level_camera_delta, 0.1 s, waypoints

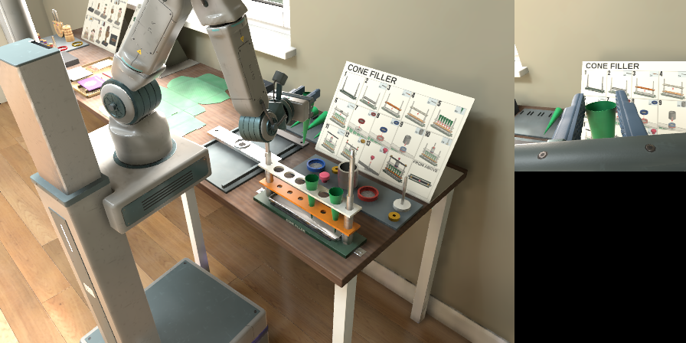R 95 509 1050, 57 7 82, 82 -2 -57, 34. Base. Camera 832, -4 58 81, 100 7 0

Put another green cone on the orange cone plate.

R460510470513495491497
